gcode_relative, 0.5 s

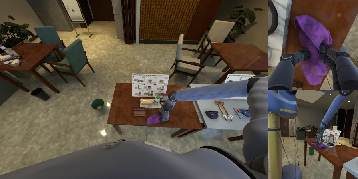R 494 -265 789, 0 0 -100, -97 -25 0, 17, tips 0 -16 177, 15 23 177, -15 23 176. Base. Camera 130 -2 1742, 59 5 -80, 8 -100 0

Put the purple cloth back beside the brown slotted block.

G91 G1 X-1.6 Y2.0 Z53.2 A0.0 B0.0 C0.0 S1.1
M100 (middle) 0.0 -1.3 0.0
